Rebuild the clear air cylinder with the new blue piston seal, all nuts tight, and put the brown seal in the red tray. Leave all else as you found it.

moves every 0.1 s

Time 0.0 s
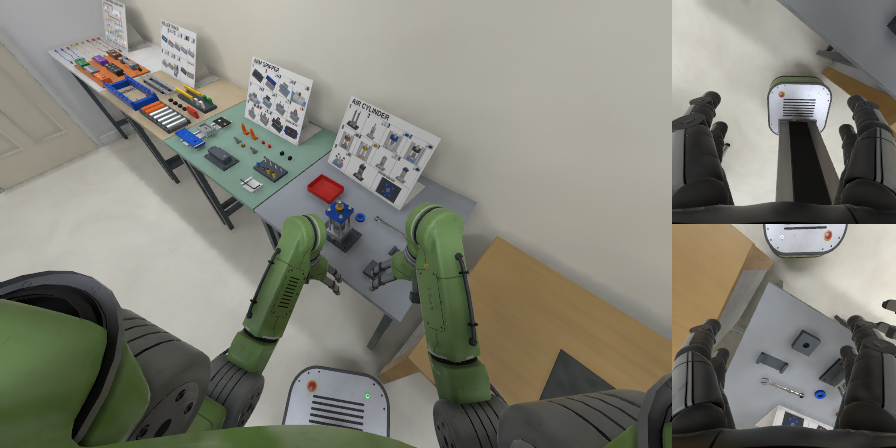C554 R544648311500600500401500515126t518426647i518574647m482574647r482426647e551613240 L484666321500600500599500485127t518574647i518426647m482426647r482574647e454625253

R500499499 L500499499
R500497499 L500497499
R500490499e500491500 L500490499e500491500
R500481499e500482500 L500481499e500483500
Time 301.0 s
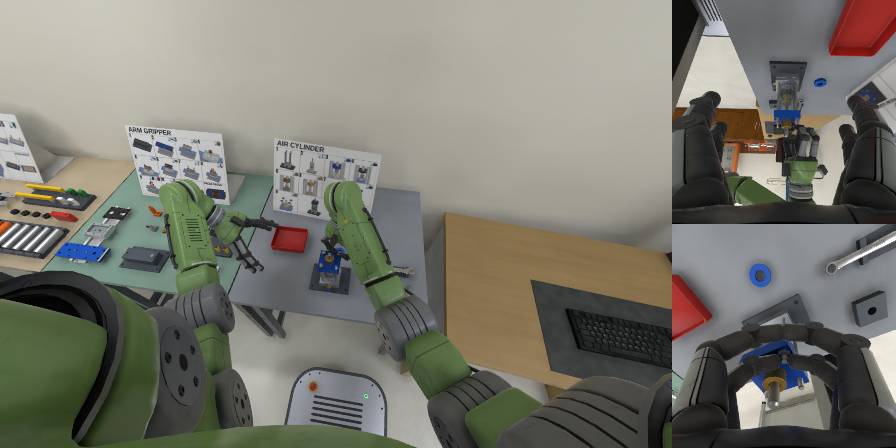C554 R506671349500600500587500451000t518495628i518504628m482512631r482488631e534622279 L447658345564576490515500599127t518574647i518426647m482426647r482574647e440613282

hold
R500500499
hold
Rm500468473r500531474
Rt500511491i500481485m500475481r500525481
Rt500500498i500497496m500490493r500510493
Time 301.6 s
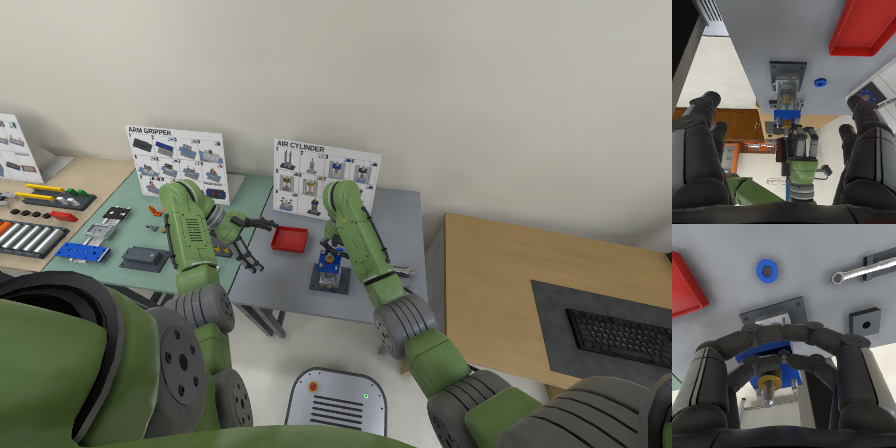C554 R505671349500600500592500460000t518494628i518504628m482512631r482488631e534621279 L447658345564576490515500599127t518574647i518426647m482426647r482574647e440613282

Rt500491502i500510502m500502499r500498499
Rt500491502i500511502m500504499r500496499
Rm500504500r500495500
hold
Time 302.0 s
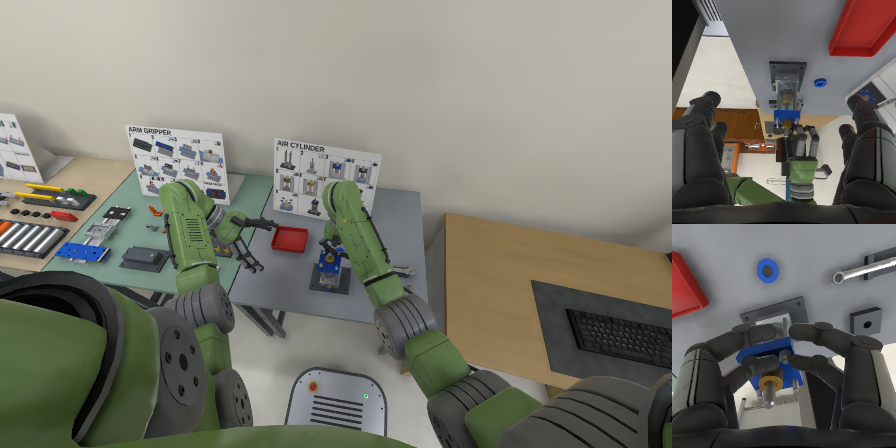C554 R505671349500600500592500460010t518486630i518512630m482514630r482487630e534621279 L447658345564576490515500599127t518574647i518426647m482426647r482574647e440613281

Rr500499501
R502499499500503500500
R504499497500519500500
R506499496500537500500
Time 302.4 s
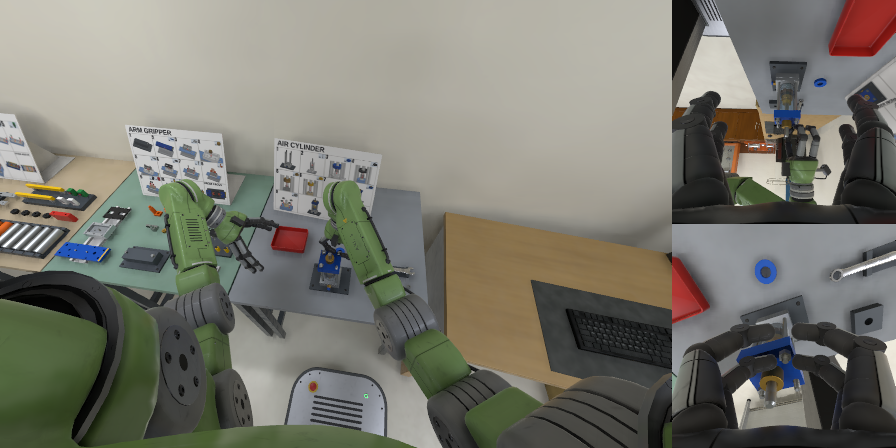C554 R505671349500600500590500456014t518485630i518515630m482516631r482484631e534622279 L447658345564576490515500599127t518574647i518426647m482426647r482574647e440613282

R507500494500547500500
R506500493500548500500
R504500492500548500500
R503500492500546500500
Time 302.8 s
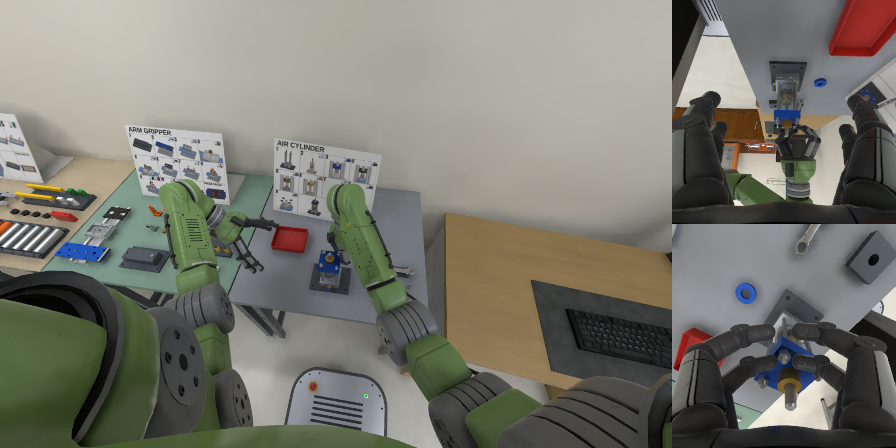C554 R508671347500600500537500407014t518485630i518515630m482516631r482485631e536625276 L447658345564576490515500599127t518574647i518426647m482426647r482574647e440613282

R502499494500530500500
hold
hold
hold
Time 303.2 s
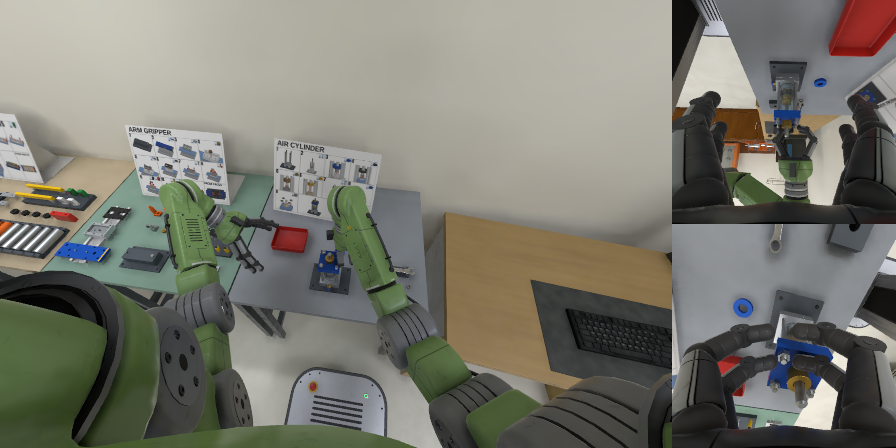C554 R508671346500600500511500401014t518485630i518515630m482516631r482485631e536626276 L447658345564576490515500599127t518574647i518426647m482426647r482574647e440613282

Rt500505500i500495500m500495500r500505499
hold
Rt500505500m500495500r500505500
Rt500503500i500495500m500495500r500505500
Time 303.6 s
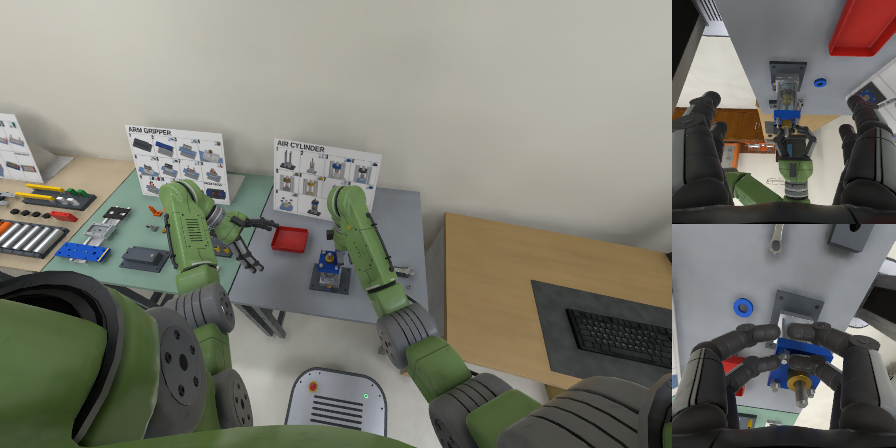C554 R508671346500600500511500401004t518490630i518510630m482512631r482488631e536626276 L447658345564576490515500599127t518574647i518426647m482426647r482574647e440613282

Rt500503500i500495500m500499500r500499500
Rt500503500m500500499r500500499
Rt500504500i500496500m500500499
Rt500504500
Rt500503497i500492495m500491496r500509496
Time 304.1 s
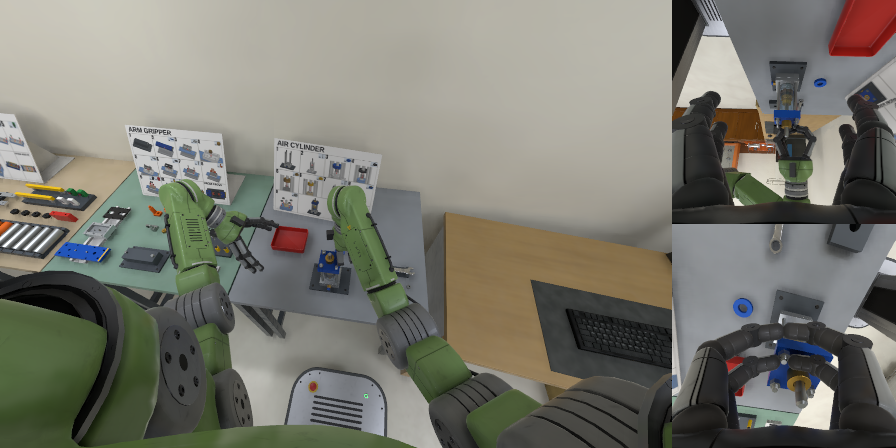C554 R508671346500600500511500401000t518494630i518505630m482511631r482488631e536626276 L447658345564576490515500599127t518574647i518426647m482426647r482574647e440613282

Rt500510491i500482486m500481488r500519488
Rt500516485i500474476m500472478r500528478
Rt500518485i500473475m500469474r500531474
R500499501500490500500
R499499504500471500500
R498499505500457500500
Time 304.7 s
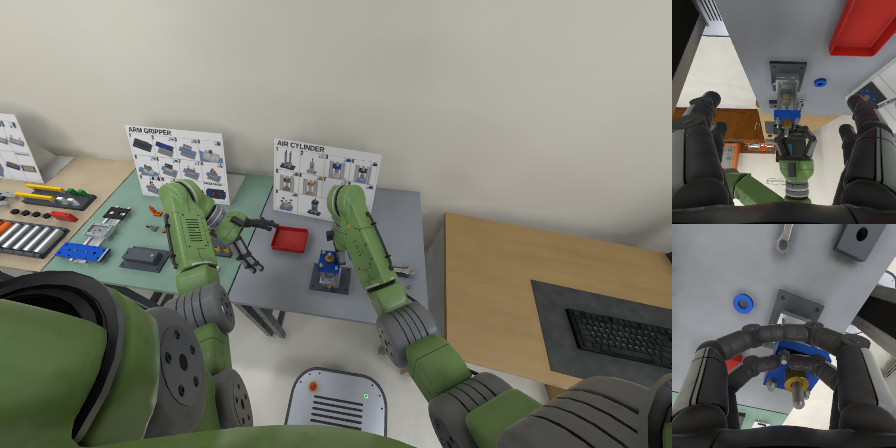C554 R508671347500600500529500404000t518495629i518504629m482512631r482488631e536625277 L447658345564576490515500599127t518574647i518426647m482426647r482574647e440613282

R496499506501452500500i500473477
R495499505501452501500
R495499504500452501500
R495499502500462500500
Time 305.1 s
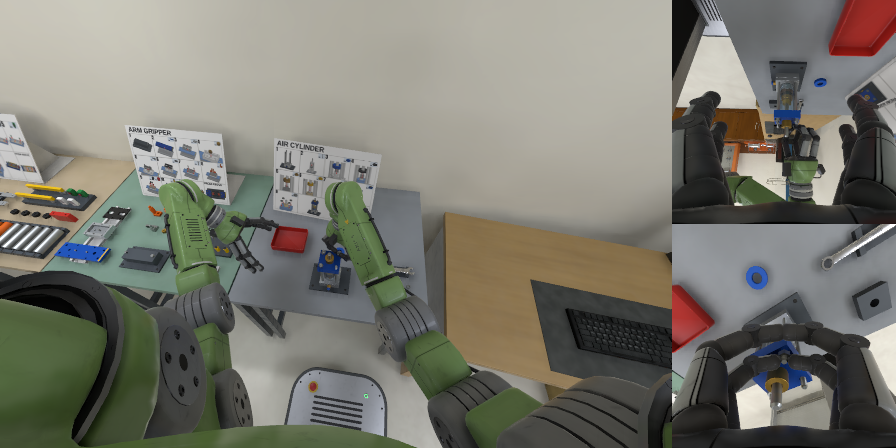C554 R506671349500600500583500444000t518495629i518504629m482512631r482488631e534622279 L447658345564576490515500599127t518574647i518426647m482426647r482574647e440613282

R497499501501480500500
hold
hold
Rt500517486i500474477m500469474r500530474
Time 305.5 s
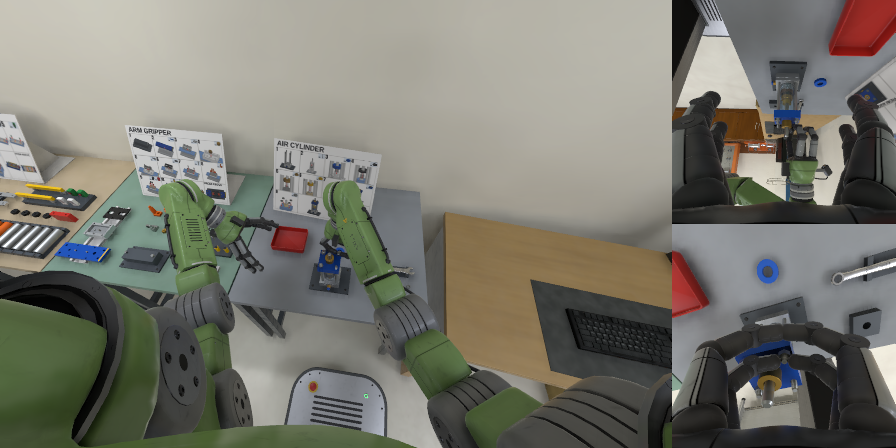C554 R505671350500600500592500461000t518495629i518504629m482512631r482488631e534621279 L447658345564576490515500599127t518574647i518426647m482426647r482574647e440613282

Rt500511491i500481485m500475482r500524482
Rt500500498i500497496m500490493r500509493
Rt500491502i500510501m500502499r500498499
Rt500491502i500511502m500504500r500496500
Rm500504500r500495500
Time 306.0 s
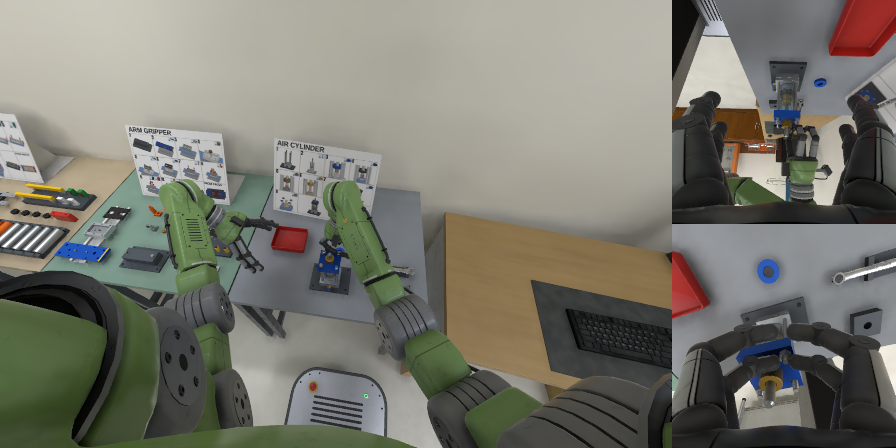C554 R505671350500600500592500460009t518486630i518512630m482514630r482487630e534621279 L447658345564576490515500599127t518574647i518426647m482426647r482574647e440613282

hold
Rm500501500r500499500
R502499498500503500500i500501500
R504499497500519500500
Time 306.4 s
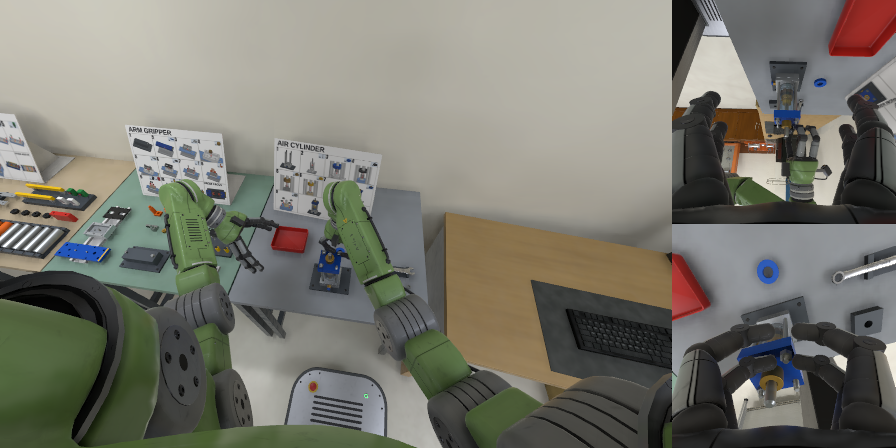C554 R505671349500600500590500456014t518485631i518515630m482516631r482484630e534621279 L447658345564576490515500599127t518574647i518426647m482426647r482574647e440613282

R506500495500537500500
R507500494500547500500
R506500493500549500500
R504499492500549500500
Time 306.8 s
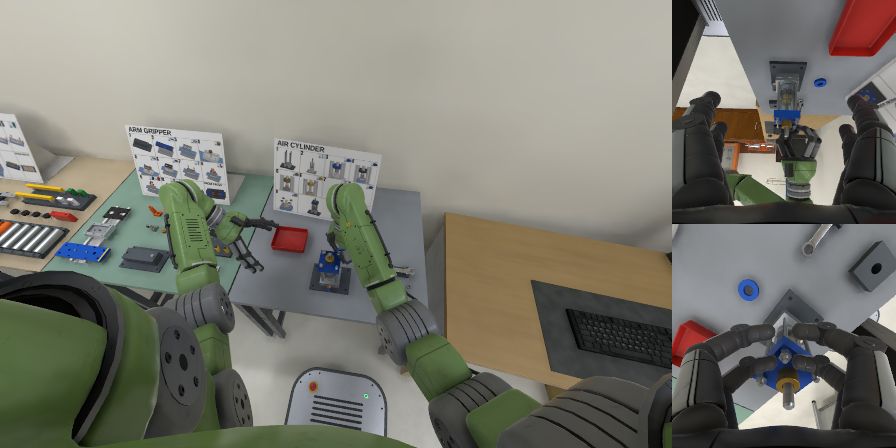C554 R508671347500600501544501410014t518485631i518515630m482516631r482485630e535624277 L447658345564576490515500599127t518574647i518426647m482426647r482574647e440613282

R503500492499545500500
R502500494499529500500
hold
R501499499500502500500
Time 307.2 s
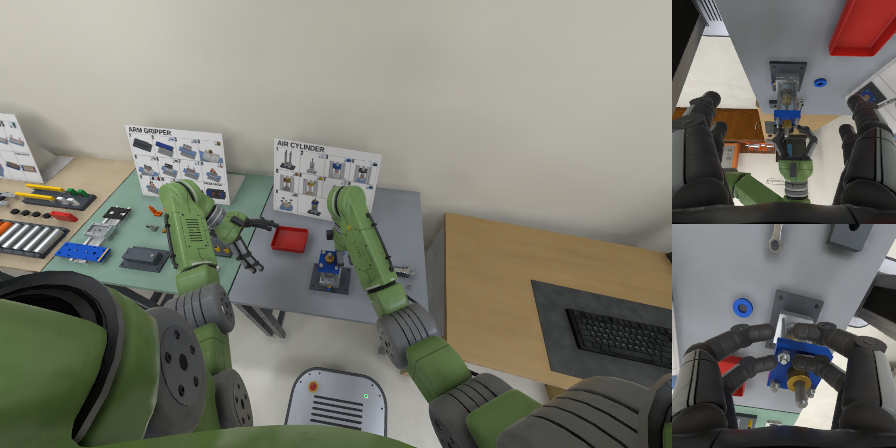C554 R508671346500600500511500401014t518485631i518515630m482516631r482485630e536626276 L447658345564576490515500599127t518574647i518426647m482426647r482574647e440613282

hold
hold
Rt500503500i500497500m500497500r500502500
Rt500505500i500495500m500495500r500505500
Rm500495500
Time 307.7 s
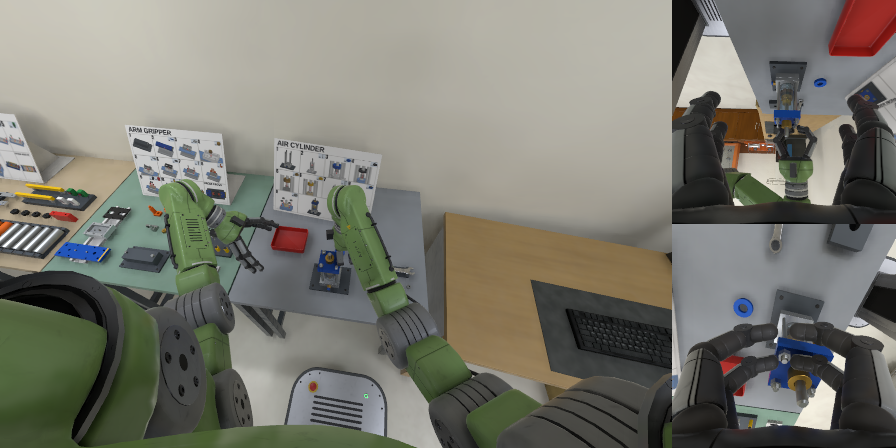C554 R508671346500600500511500401008t518488631i518512631m482513631r482487630e536626276 L447658345564576490515500599127t518574647i518426647m482426647r482574647e440613282

Rt500504500i500495500m500495500r500505500
Rt500503500i500495500m500498500r500505500
Rt500503500i500495500m500500499r500500499
Rt500504500i500495500m500500499r500500499
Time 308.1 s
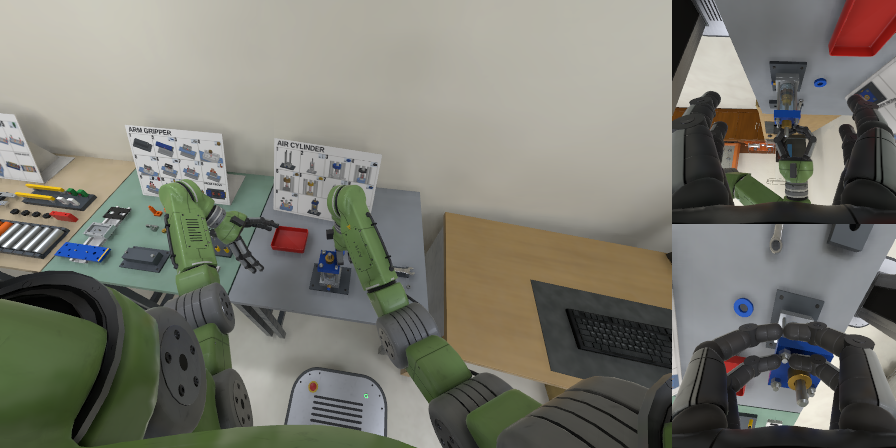C554 R508671346500600500511500401000t518492631i518507631m482512631r482488631e536626276 L447658345564576490515500599127t518574647i518426647m482426647r482574647e440613282

Rt500504500
Rt500501499i500497498m500495498r500505498
Rt500507493i500487490m500485491r500515491
Rt500514487i500477480m500475482r500525482
Rt500518484i500472474m500469474r500531474
R501499499500497500500i500473476
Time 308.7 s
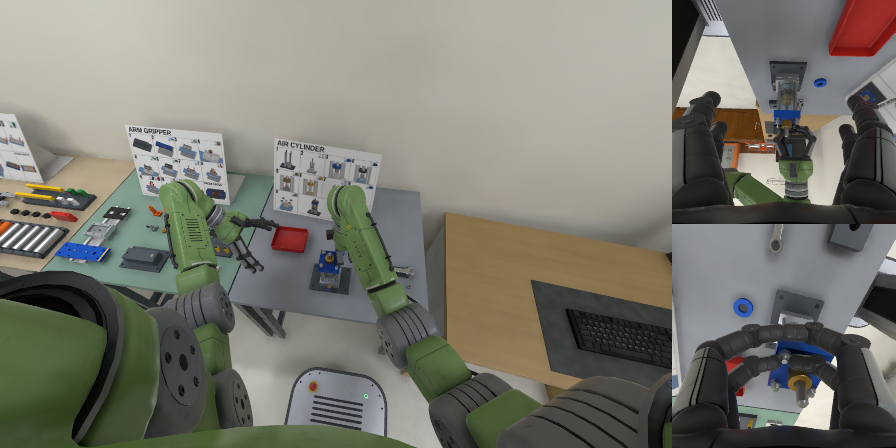C554 R508671346500600500511500401000t518495629i518504629m482512631r482488631e536626276 L447658345564576490515500599127t518574647i518426647m482426647r482574647e440613282

R500499501500480500500t500517486
R499499504500463500500
R498500505500453500500
R497500505501451500500
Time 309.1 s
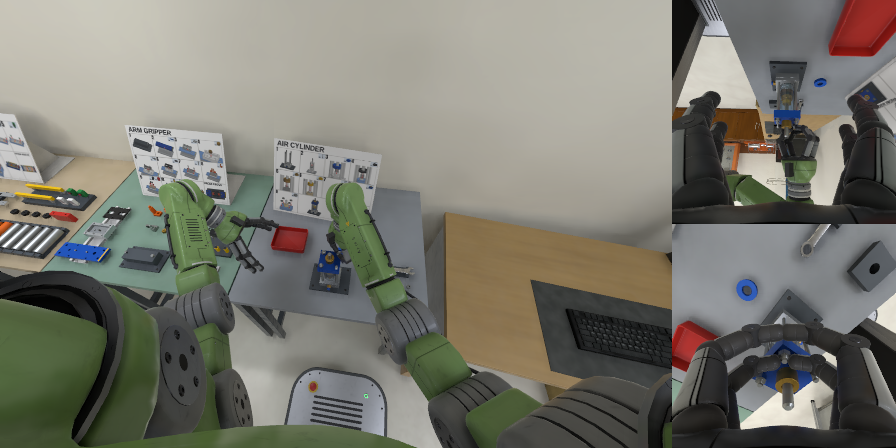C554 R507671348500600500559500420000t518495629i518504629m482512631r482488631e535624277 L447658345564576490515500599127t518574647i518426647m482426647r482574647e440613282

R495499504501451501500
R495499503500455501500
R497499501500471500500
hold
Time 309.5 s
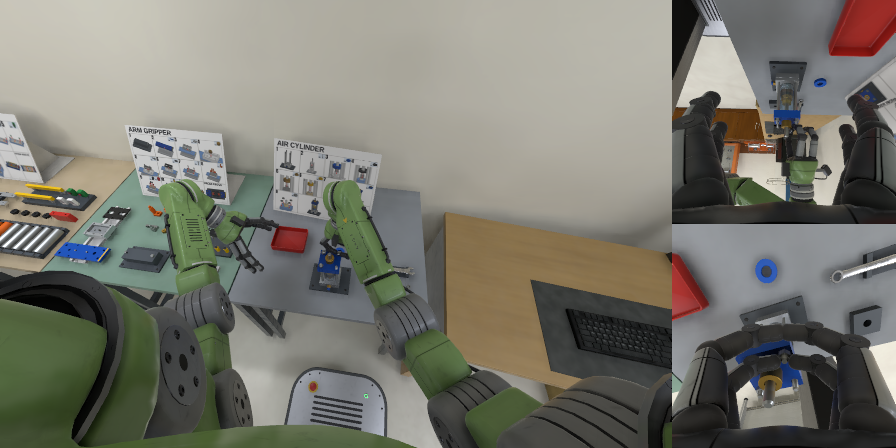C554 R505671349500600500592500460000t518495629i518504629m482512631r482488631e534621279 L447658345564576490515500599127t518574647i518426647m482426647r482574647e440613281

R500499499501498500500
hold
Ri500474477
Rt500511491i500481485m500476482r500524482
Rt500500498i500497496m500490493r500510493
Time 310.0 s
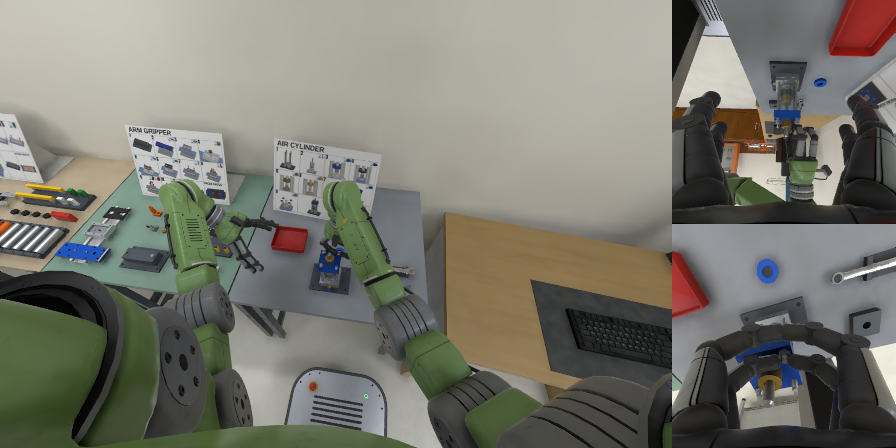C554 R505671349500600500592500460000t518494629i518504629m482512631r482488631e534621279 L447658345564576490515500599127t518574647i518426647m482426647r482574647e440613282

Rt500491502i500510501m500502499r500498499
Rt500491502i500511502m500504500r500496500
Rm500504500r500495500
hold
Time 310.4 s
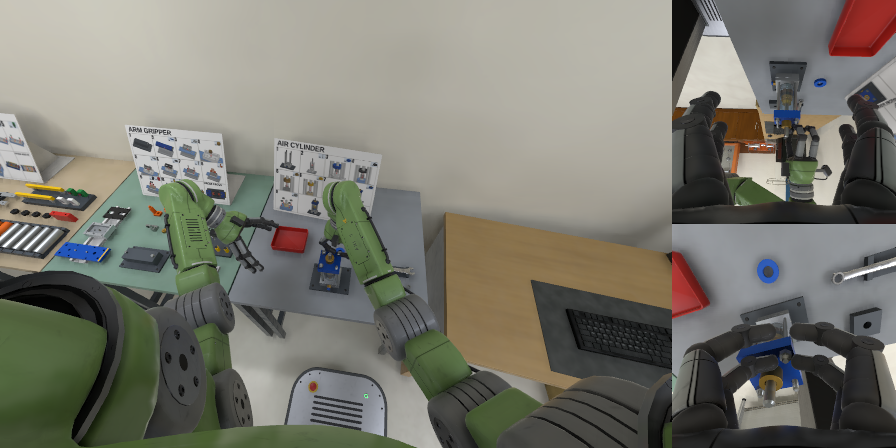C554 R505671349500600500592500460013t518485630i518514630m482515631r482485630e534621278 L447658345564576490515500599127t518574647i518426647m482426647r482574647e440613281

Ri500502501m500501500r500498500
R502500498500503500500
R504500497500520500500
R506500496500537500500
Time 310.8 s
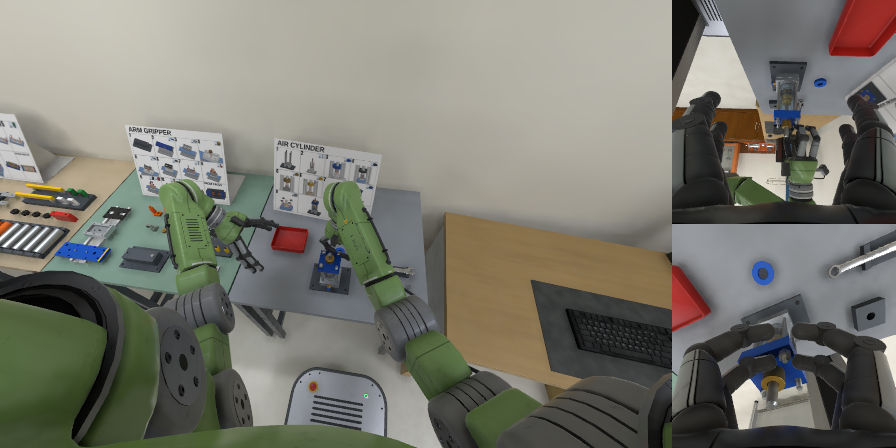C554 R506671349500600500583500444014t518485630i518515631m482516631r482484630e535622278 L447658345564576490515500599127t518574647i518426647m482426647r482574647e440613282

R507499494500546500500r500501500
R506499493500549501500
R504500492500549501500
R503500493500545500500
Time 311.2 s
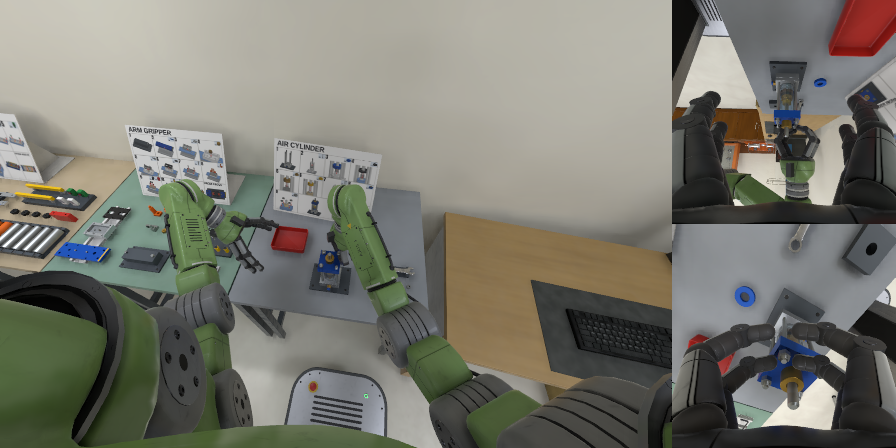C554 R508671346500600501528501404014t518485630i518515631m482516631r482485630e536625276 L447658345564576490515500599127t518574647i518426647m482426647r482574647e440613282

R502499495500529500500
R501499497
R501499499499502500500
hold
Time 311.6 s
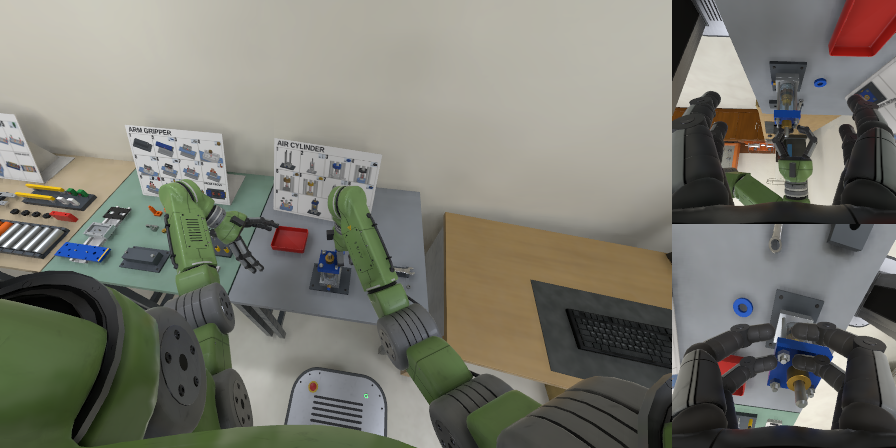C554 R508671346500600500511500401014t518485630i518515631m482516631r482485630e536626276 L447658345564576490515500599127t518574647i518426647m482426647r482574647e440613282

R501499499
Rt500503500i500497500m500497500r500502500
Rt500505500i500495500m500495500r500505500
Ri500495500m500495500
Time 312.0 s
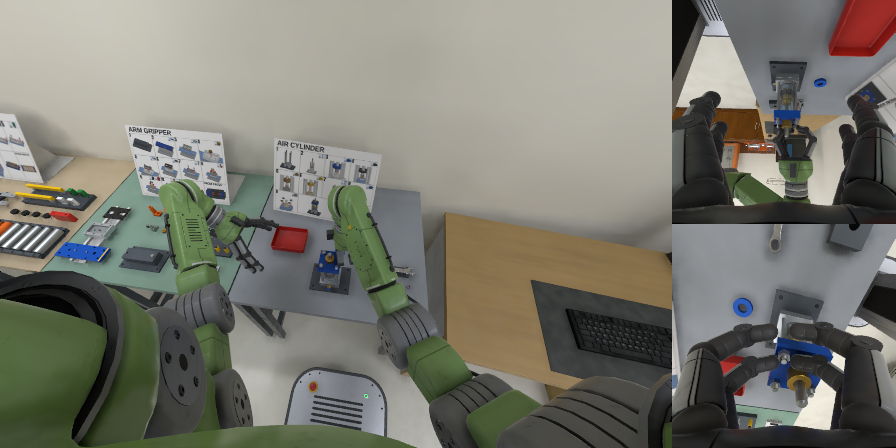C554 R508671346500600500511500401008t518488630i518512631m482513631r482487630e536626276 L447658345564576490515500599127t518574647i518426647m482426647r482574647e440613282

Rt500504500i500495500m500495500r500505500
Rt500503500i500495500m500495500r500500499
Rt500503500i500495500m500500499r500500499
Rt500504500i500495500m500500499r500500499
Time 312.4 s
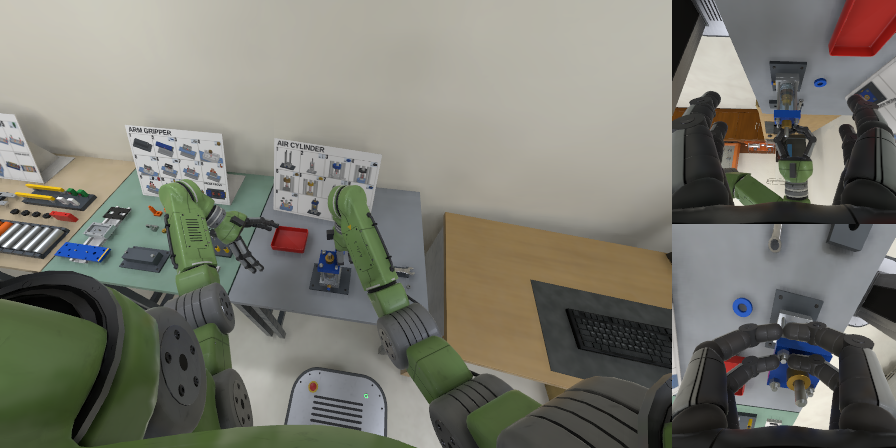C554 R508671346500600500511500401000t518492631i518507631m482511631r482487631e536626276 L447658345564576490515500599127t518574647i518426647m482426647r482574647e440613282

Rt500504500
Rt500501498i500496497m500496498r500504498
Rt500507494i500486490m500486492r500514492
Rt500514488i500477480m500476483r500523483
Rt500519484i500472474m500469474r500530475
R501499500501497500500
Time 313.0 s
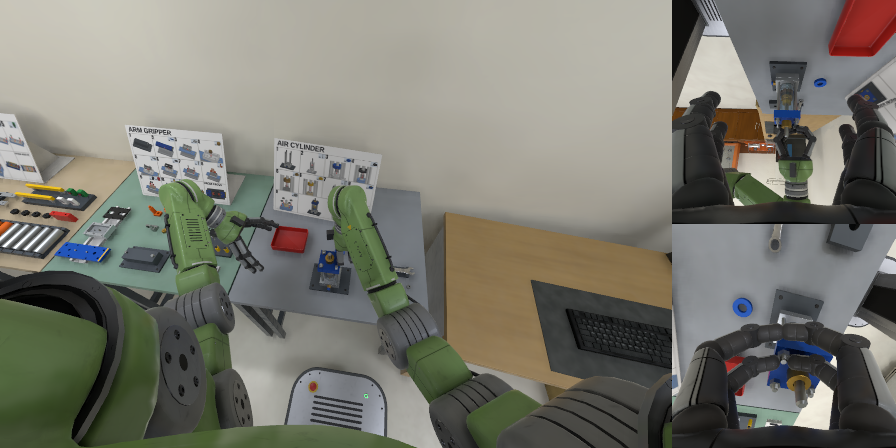C554 R508671346500600500511500401000t518494630i518505630m482511630r482487630e536626276 L447658345564576490515500599127t518574647i518426647m482426647r482574647e440613282

R500499502501481500500t500517485
R499499505500463500500
R497499506500453500500t500517486i500473476
R496499506501451500500
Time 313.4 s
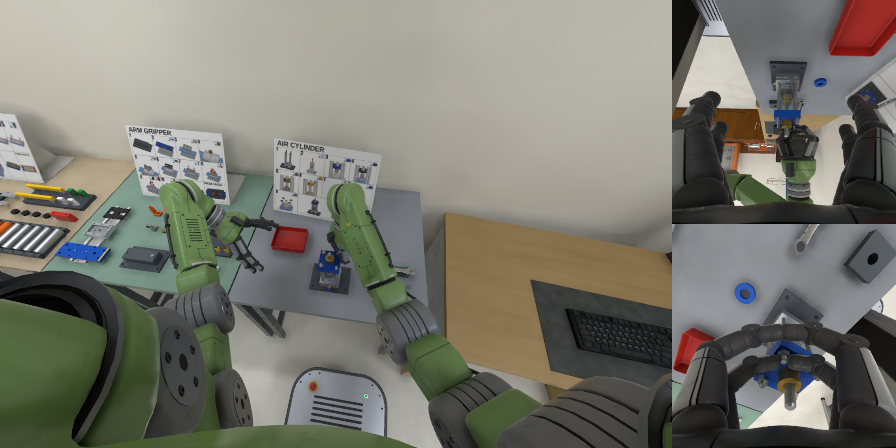C554 R507671348500600500552500415000t518494629i518504629m482511631r482488630e535624277 L447658345564576490515500599127t518574647i518426647m482426647r482574647e440613282

R495499505501451500500
R495499504500455500500
R496499502500471500500
hold
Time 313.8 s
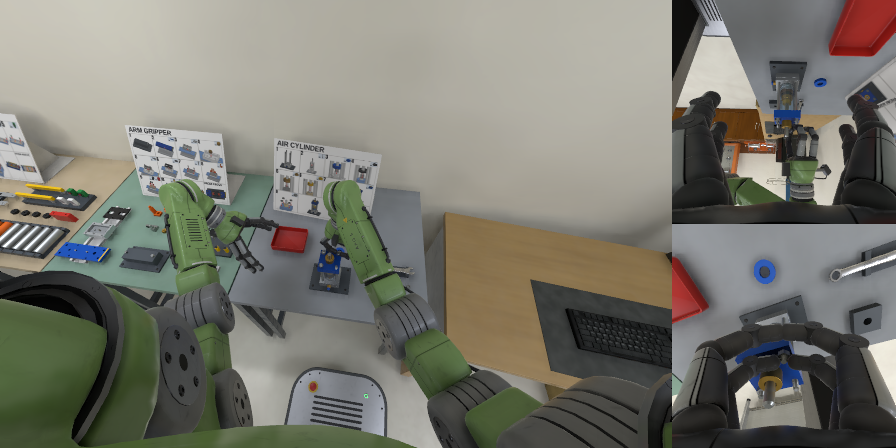C554 R506671349500600500591499459000t518494629i518504629m482511631r482488630e534621279 L447658345564576490515500599127t518574647i518426647m482426647r482574647e440613282

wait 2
Rt500515488i500476479m500471477r500528478
Rt500506494i500488490m500483488r500517488
Rt500494500i500505499m500498497r500503497
Rt500490502i500512502m500504500r500497500
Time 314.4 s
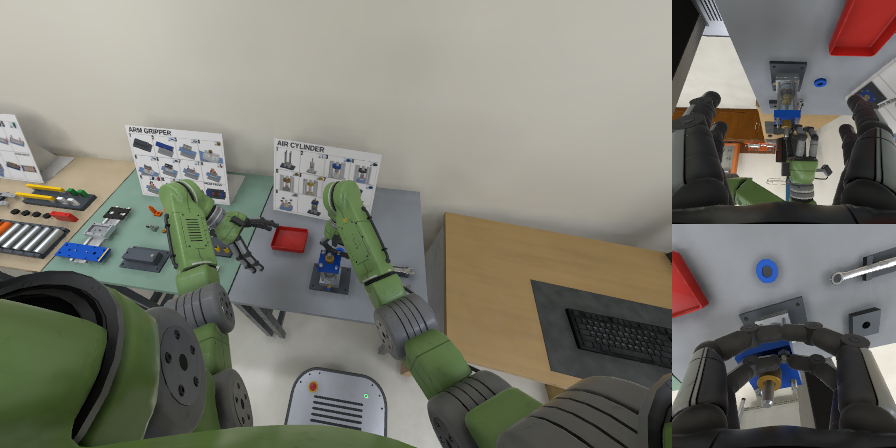C554 R505671350500600500592500460000t518493628i518504628m482512631r482488630e534621279 L447658345564576490515500599127t518574647i518426647m482426647r482574647e440613282

Rm500505500r500496500
Rt500495502i500508502r500495501
Rr500498501
Rm500501500
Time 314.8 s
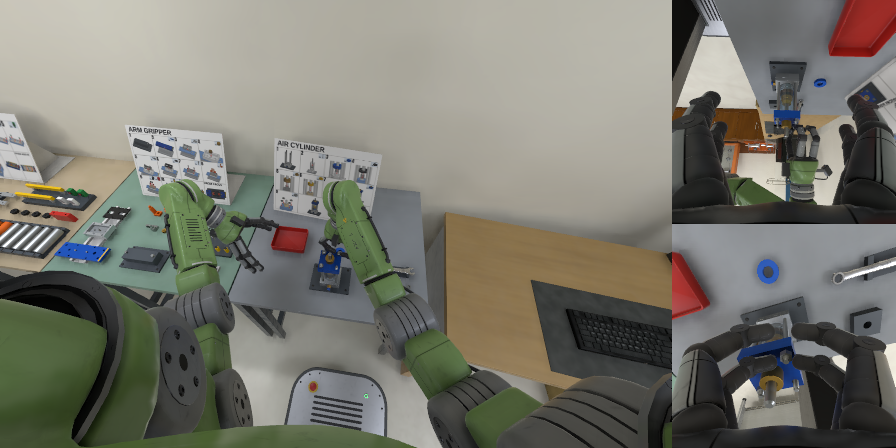C554 R505671349500600500592500460014t518484631i518515631m482516631r482484630e534621279 L447658345564576490515500599127t518574647i518426647m482426647r482574647e440613281

R503499497500510500500m500499500
R505500496500529500500m500499500
R506500495500543500500
R506499494500548500500
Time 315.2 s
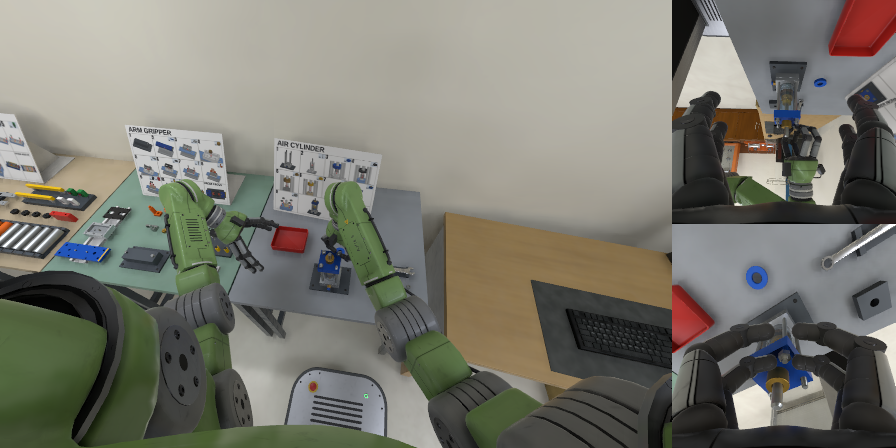C554 R507671349500600500572500431015t518484631i518515631m482516631r482484631e535622278 L447658345564576490515500599127t518574647i518426647m482426647r482574647e440613282

R505499493500548500500
R504500492500548500500
R503500493500538500500
R502499496500520500500
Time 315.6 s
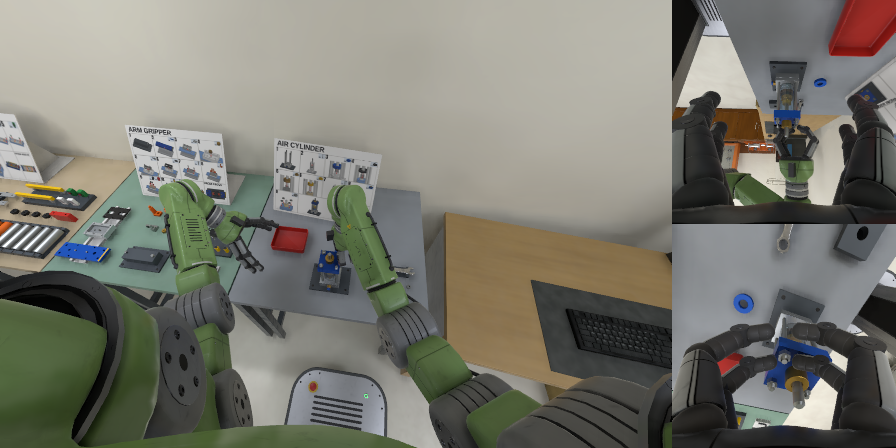C554 R508671346500600500516500401015t518484631i518515631m482515631r482484631e536625276 L447658345564576490515500599127t518574647i518426647m482426647r482574647e440613282

R501499498
hold
hold
Rt500505500i500495500m500495500r500505500
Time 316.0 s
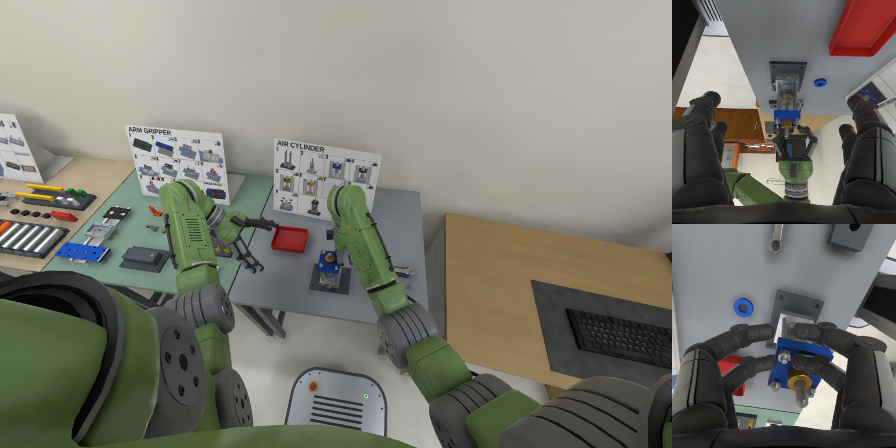C554 R508671346500600500511500401015t518484631i518515631m482515631r482485631e536626276 L447658345564576490515500599127t518574647i518426647m482426647r482574647e440613282

hold
Rt500505500i500495500m500495500r500505500
Rt500504500i500495500m500495500r500505500
Rt500503500i500495500m500500499r500501500
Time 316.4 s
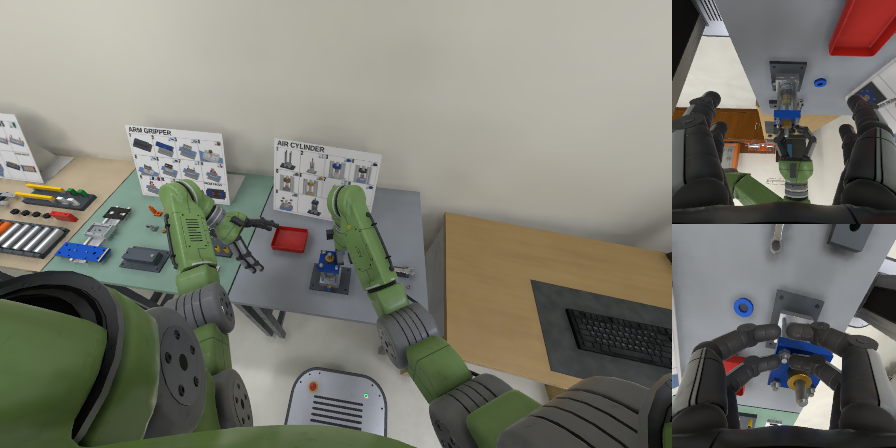C554 R508671346500600500511500401002t518491631i518509631m482512632r482488632e536626276 L447658345564576490515500599127t518574647i518426647m482426647r482574647e440613282

Rt500504500i500495500m500500499
Rt500504500i500496500
Rt500500499i500499499m500498499r500502498
Rt500502497i500495496m500493497r500507496
hold
Rt500503498i500494497m500492497r500509496
Rt500504498i500494497m500491496
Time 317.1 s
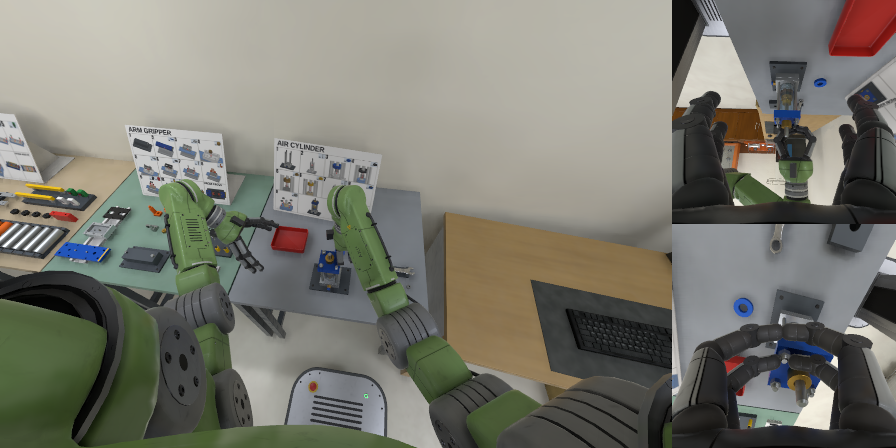C554 R508671346500600500511500401000t518493630i518505629m482512631r482488631e536626276 L447658345564576490515500599127t518574647i518426647m482426647r482574647e440613282

R500500500500490500500i500493496m500490495r500511495
R499500503500471500500i500492496r500511494
R498500505500457500500t500505497i500492495m500489494r500512493
R497500506501452500500i500491495m500488493r500513493
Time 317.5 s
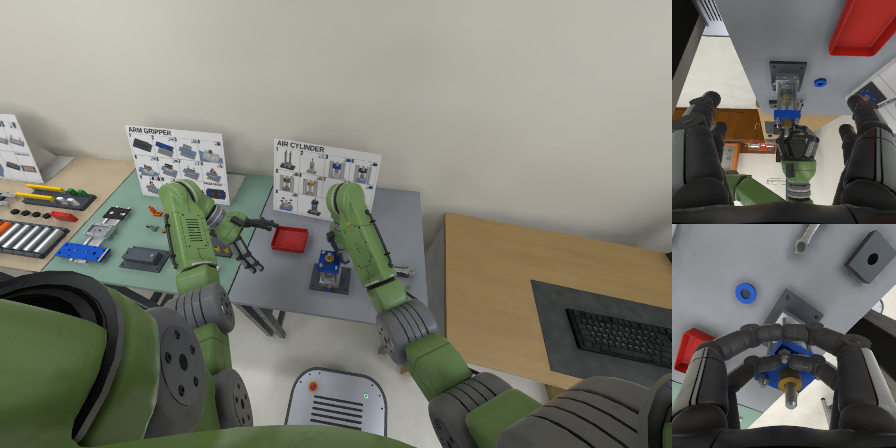C554 R507671348500600500552500414000t518493630i518505629m482512631r482489631e535624277 L447658345564576490515500599127t518574647i518426647m482426647r482574647e440613282

R496500505501451500500t500506496i500491494m500487492r500514492
R495500504500451500500i500490494m500486492r500514492
R496500503500462500500t500507495i500489493m500485491r500515491
R498500501501480500500m500484491r500516491
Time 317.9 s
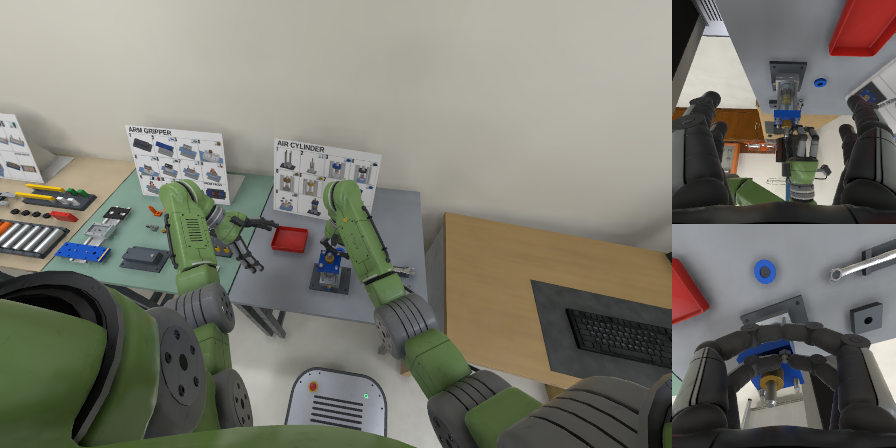C554 R506671350500600500589500455000t518493629i518504629m482512631r482489631e534621279 L447658345564576490515500599127t518574647i518426647m482426647r482574647e440613282

Rt500508495i500488492r500516490
Ri500487492m500483490r500517490
Rt500509494i500487491m500482489r500518489
Rt500507495i500489492m500484490r500516490
Rt500501498i500497497m500491495r500508495
Rt500493501i500508501m500500499r500499499
Rt500491502i500511502m500503500r500496500
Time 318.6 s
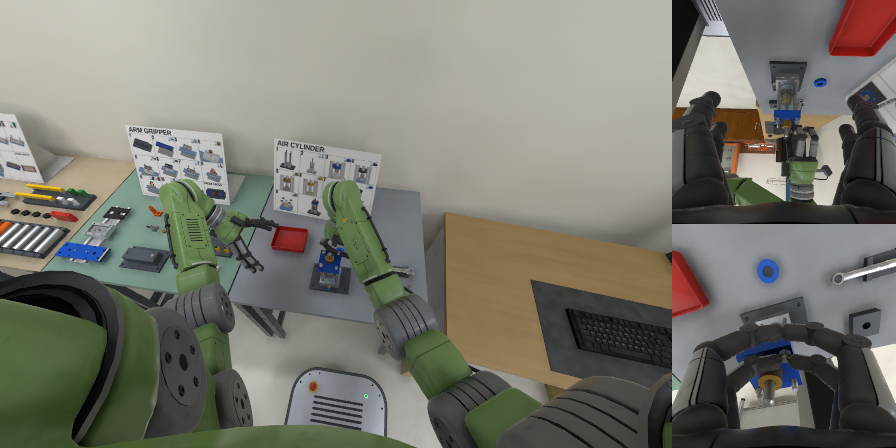C554 R505671350500600500592500461000t518493629i518505629m482512631r482489631e534621279 L447658345564576490515500599127t518574647i518426647m482426647r482574647e440613282

Ri500510502m500504500r500495500
Rt500496501m500504500
Rt500499500m500502500r500498500
hold
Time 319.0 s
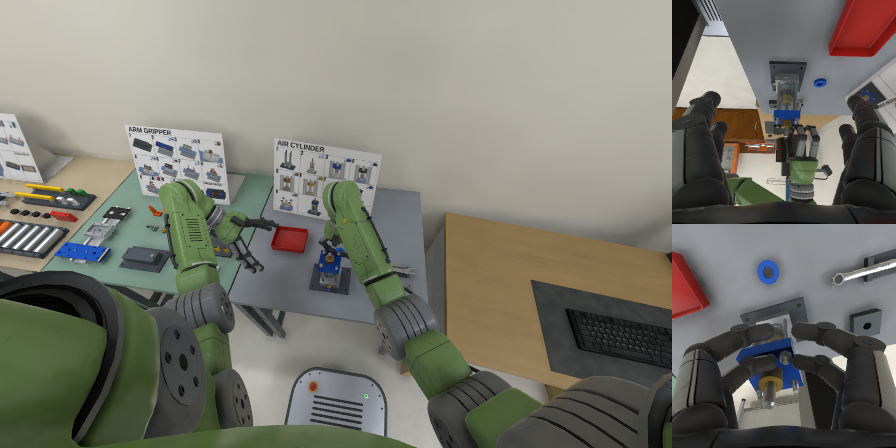C554 R505671350500600501592500460015t518484631i518515631m482516631r482484631e534621278 L447658345564576490515500599127t518574647i518426647m482426647r482574647e440613281

R502499498500511501500m500499500
R505499496500529501500
R507499494500543500500
R506500493500548500500
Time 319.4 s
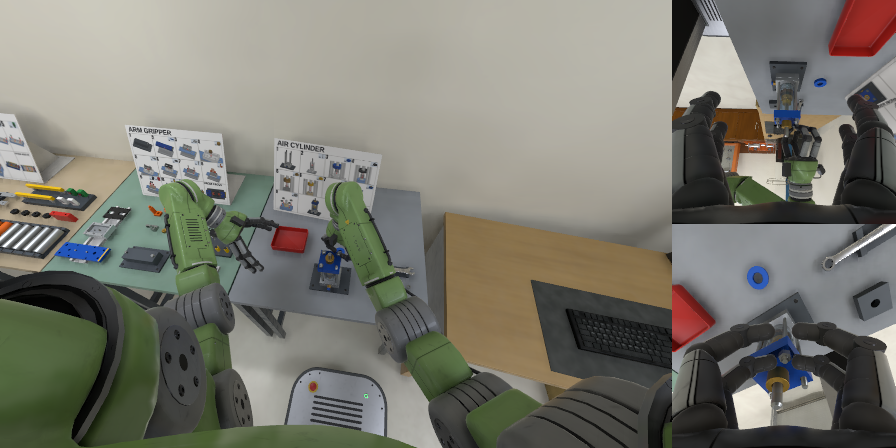C554 R506671349500600501578501438015t518484631i518515631m482515631r482484631e535623278 L447658345564576490515500599127t518574647i518426647m482426647r482574647e440613282

R505500493499549500500
R504500492499549500500
R503499493500538500500
R501499496500519500500
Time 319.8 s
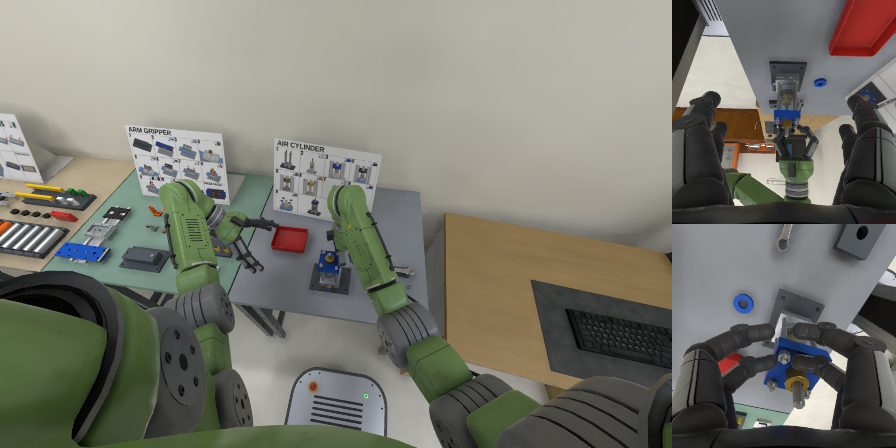C554 R508671346500600500520500402015t518484631i518515631m482515630r482484631e536626276 L447658345564576490515500599127t518574647i518426647m482426647r482574647e440613282

hold
hold
R501500498500500500500
hold
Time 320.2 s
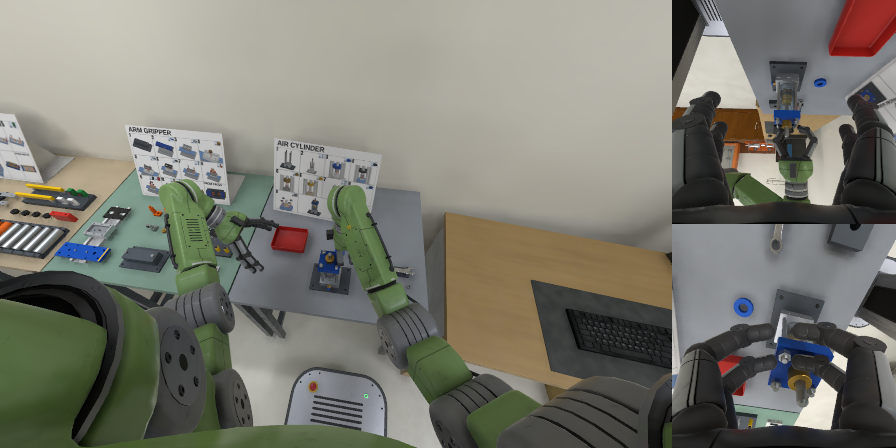C554 R508671346500600500511500401015t518484631i518515631m482515630r482484631e536626276 L447658345564576490515500599127t518574647i518426647m482426647r482574647e440613281

hold
R501499499t500505500i500495500m500495500r500505500
hold
Rt500505500i500495500m500495500r500505500
Rt500504500i500495500m500495500r500505500
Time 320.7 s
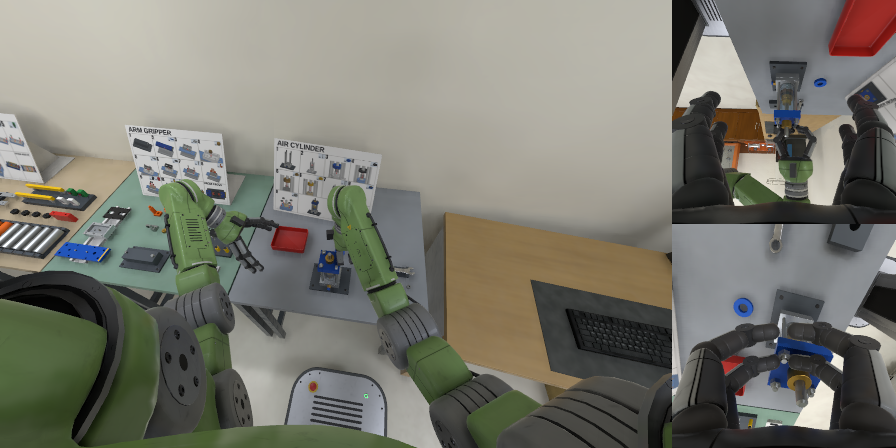C554 R508671346500600500511500401006t518489631i518511631m482512631r482488631e536626276 L447658345564576490515500599127t518574647i518426647m482426647r482574647e440613282

Rt500503500i500495500m500499500r500500499
Rt500504500i500495500m500500499r500500499
Rt500504500i500496500m500500499
Rt500501499i500497498m500496498r500505498
